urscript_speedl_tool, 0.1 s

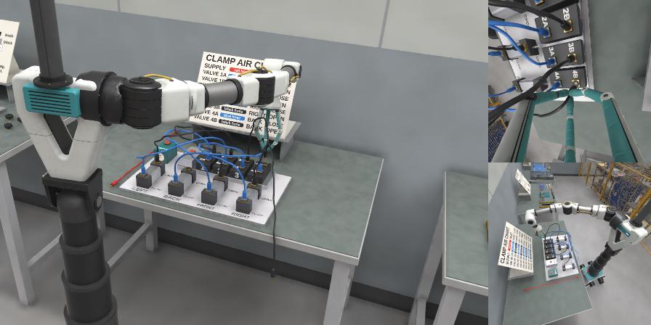R 122 826 1614, -4 95 -32, 85 19 48, 2, tips 0 -7 200, 5 2 198, -8 6 200. Base. Camera 1803, 2 48 87, 100 -5 0

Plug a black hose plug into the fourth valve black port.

speedl(in_tool([0.002, 0.000, 0.019, 0.05, -0.03, 0.01]), a=5)
rq_move(254)
set_thumb([0.000, 0.000, 0.000])
set_index([0.000, 0.000, 0.000])
set_middle([0.000, 0.000, 0.000])
set_base([0.000, 0.000, 0.00])
